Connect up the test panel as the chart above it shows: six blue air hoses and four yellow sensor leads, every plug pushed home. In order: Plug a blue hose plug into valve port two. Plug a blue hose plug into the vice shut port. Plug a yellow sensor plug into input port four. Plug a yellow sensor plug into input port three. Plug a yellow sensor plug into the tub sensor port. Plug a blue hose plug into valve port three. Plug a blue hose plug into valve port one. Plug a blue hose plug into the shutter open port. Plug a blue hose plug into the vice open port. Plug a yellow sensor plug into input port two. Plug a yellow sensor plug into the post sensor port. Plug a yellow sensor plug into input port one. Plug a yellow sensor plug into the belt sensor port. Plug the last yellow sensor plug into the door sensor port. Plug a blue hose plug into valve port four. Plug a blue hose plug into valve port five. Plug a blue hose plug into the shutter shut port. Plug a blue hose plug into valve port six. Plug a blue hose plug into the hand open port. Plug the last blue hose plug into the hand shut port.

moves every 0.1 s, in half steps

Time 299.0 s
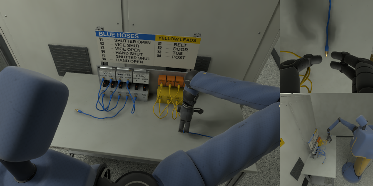C545 R565752436500600500480500402022t500477659i515521660m485522660e624621357

hold
R503510496500498500500
R512524496
R519538494500498500500
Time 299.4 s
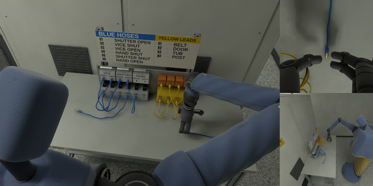C545 R567755436500600499481499402022t500477659i515521660m485522660e624623357

R519546494503496501500e511540487
R513546495e511550487
R509540495e506540494
R501530497e501524502
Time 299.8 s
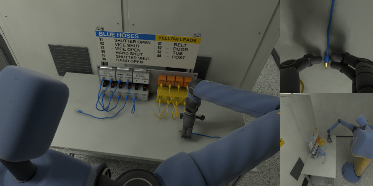C545 R570765435500600500483500401022t500477659i515521660m485522660e626631356

R499518498e499514503
R496508497e497514504
R498500496500500500500
hold
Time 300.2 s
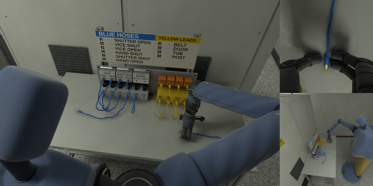C545 R570767435500600500483500401022t500477658i515521660m485521660e626632356

hold
Rt500503501i500497501m500496501
Rt500504500i500496500
Ri500496500m500496500
Rt500504500i500495500m500495500
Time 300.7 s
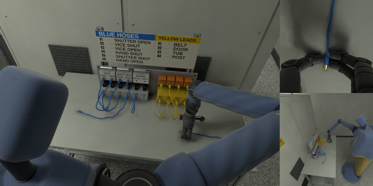C545 R570767435500600500483500401014t500481658i515518660m485518660e626632356

R497500499i500496500m500495500
Rt500503500i500496500
Rt500498500i500496500m500501500
Ri500495500
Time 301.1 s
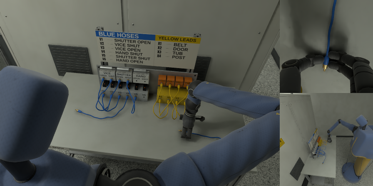C545 R570767436500600500483500401010t500482658i515514660m485516660e626632356

hold
Ri500495500
hold
Rt500501500i500501500
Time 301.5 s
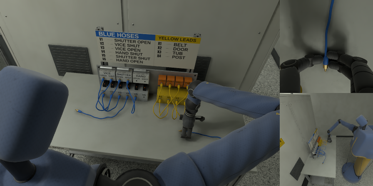C545 R570767436500600500483500401011t500480658i515510660m485516660e626632356

Rt500508497i500496498m500495498
Rt500515492i500490494m500489495
Rt500519488i500485491m500485492
Rt500518489m500485492
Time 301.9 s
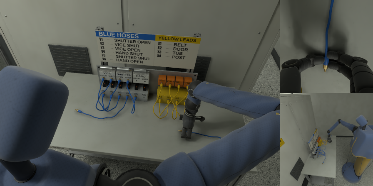C545 R570767436500600500483500401006t500484657i515510659m485514659e626632356

Ri500485492
Rt500515491i500487493m500487494
Rt500517490i500485492m500486493
hold
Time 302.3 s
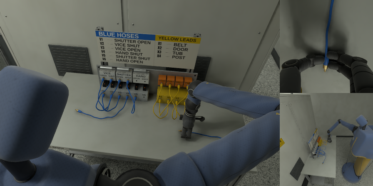C545 R570767436500600500483500401006t500484657i515510659m485514659e626632356

hold
Rt500518489
hold
hold
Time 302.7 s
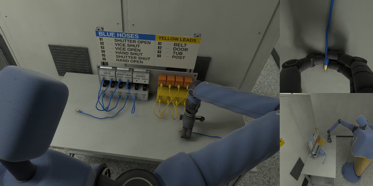C545 R570767436500600500483500401005t500484657i515510659m485514659e626632356

R496494497
R496480497
R492466498500502500500t500517490i500485492m500486493
R471460497500510500500t500513493i500488494m500489495
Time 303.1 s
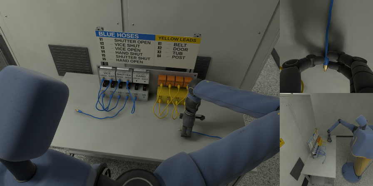C545 R569763435500600500481500402005t500484658i515510660m485514659e626631355

R441460496500520500500m500488495
R408464493499532498500t500516491i500486493m500487494e476488545
R380468492500542500500t500518489i500484491m500485492e464488563
R365470498500546500500t500519488i500483490m500485492e458492573
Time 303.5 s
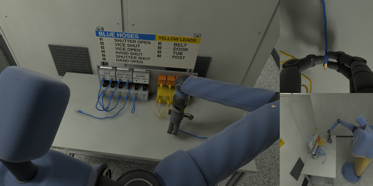C545 R549756434500600501457501410005t500484658i515510661m485513659e622628363

R376474501500548500500e455498572
R395480511498548501500e452500571
R409484524498552501500e451502570
R415488544498560501500e444506573
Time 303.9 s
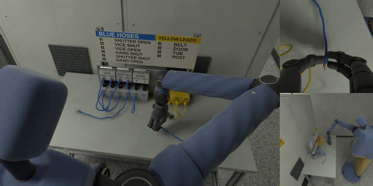C545 R528752438500600500427500432005t500484659i515510661m485513659e611627379

R417490561501568502500e438510575
R421492572501570502500e436512571
R427494579500568504500e442516561
R443498579499558510500e459522543
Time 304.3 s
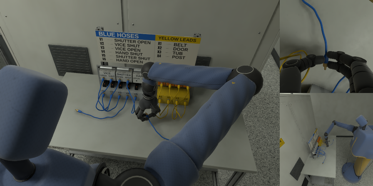C545 R512752455498600499403498475005t500484659i515510661m485513659e597629395

R461498578500548513500
R476502581503540521500
R483508591505536527500
R491510593506528524500
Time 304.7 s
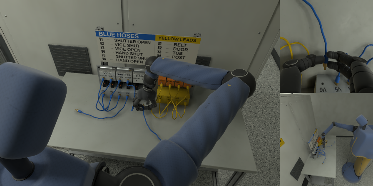C545 R507753473483599503401483504005t500484659i515510661m485513659e595636398

R494516585506520519500
R498518563504512512500e492526507
R499516537e490516510
R499506514e494510506
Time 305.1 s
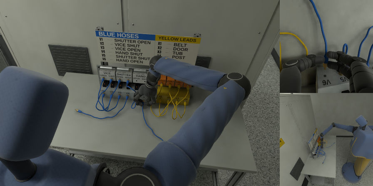C545 R506757485477597505403476510005t500484659i515510661m485513659e593641400

R498496505503500501500e499500503
Re500502500
hold
hold
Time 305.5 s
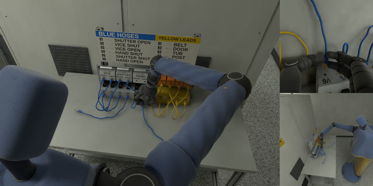C545 R507757485476597506403476510005t500484659i515510661m485513659e593641400

R495494512496506500500
R495488521491510500500
R495490521
R498494513
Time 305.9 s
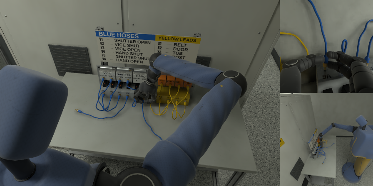C545 R506756489476597503404476515005t500484659i515510661m485513659e590641402

R498494508
R499494507
R498496508
R498498508
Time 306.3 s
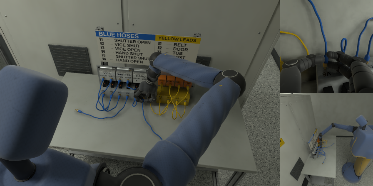C545 R506756490476597503404476515005t500484659i515510661m485513659e589641403

R498496505
hold
hold
hold
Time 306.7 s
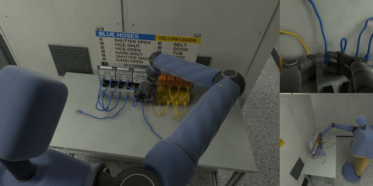C545 R507756491476597503404476515005t500484659i515510661m485513659e589641403

R497496504
hold
R498496505
R499496510
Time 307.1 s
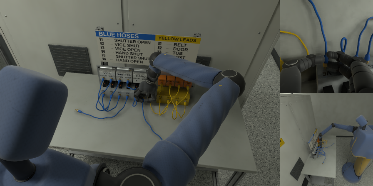C545 R507756491476597503404476515005t500484659i515510661m485513659e589641404

R499496514
R500496516
R502496520
R501496522
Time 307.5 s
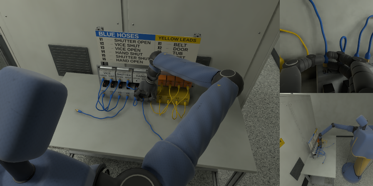C545 R507756493476597503404476514005t500484659i515510661m485513659e587641405

R501496522
hold
hold
hold
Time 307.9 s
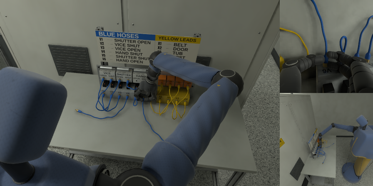C545 R507756493476597504404476513005t500484659i515510661m485513659e587641405

hold
hold
hold
R497498499500500500500
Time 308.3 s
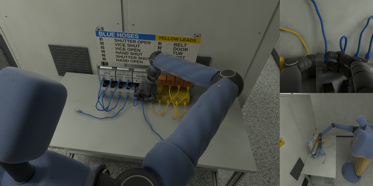C545 R507756493476597505404476512005t500484659i515510661m485513659e587641405

hold
hold
hold
R498494496500500500500
